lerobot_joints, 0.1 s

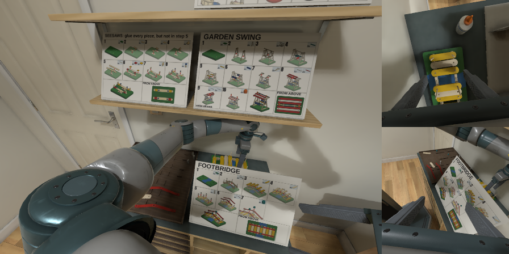R joints 53 44 -40 143 -87 78 -3, 393 -62 344, -1 71 -71, 100 1 0, 113. L joints 67 26 -71 69 -111 90 -22, 724 213 101, -1 -1 -100, -87 -49 1, 99. Torso joints 822. Base. Head 42 36. Camera 122 58 742, 60 54 -59, 67 -74 0
{"right_j1.pos": 53.3, "right_j2.pos": 44.3, "right_j3.pos": -40.5, "right_j4.pos": 142.6, "right_j5.pos": -87.0, "right_j6.pos": 78.1, "right_j7.pos": -2.9, "right_grip.pos": 88, "left_j1.pos": 67.2, "left_j2.pos": 26.4, "left_j3.pos": -70.8, "left_j4.pos": 68.6, "left_j5.pos": -111.4, "left_j6.pos": 90.3, "left_j7.pos": -22.0, "left_grip.pos": 77, "t1.pos": 821.7, "forward.pos": 0.0, "left.pos": 0.0, "turn_left.pos": 0.0, "pan.pos": 41.9, "tilt.pos": 36.0}

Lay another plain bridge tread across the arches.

{"right_j1.pos": 53.3, "right_j2.pos": 44.3, "right_j3.pos": -40.5, "right_j4.pos": 142.6, "right_j5.pos": -87.1, "right_j6.pos": 78.1, "right_j7.pos": -2.8, "right_grip.pos": 88, "left_j1.pos": 66.7, "left_j2.pos": 27.9, "left_j3.pos": -70.6, "left_j4.pos": 70.5, "left_j5.pos": -111.3, "left_j6.pos": 90.0, "left_j7.pos": -21.9, "left_grip.pos": 77, "t1.pos": 821.7, "forward.pos": 0.0, "left.pos": -0.1, "turn_left.pos": 0.0, "pan.pos": 41.9, "tilt.pos": 36.0}
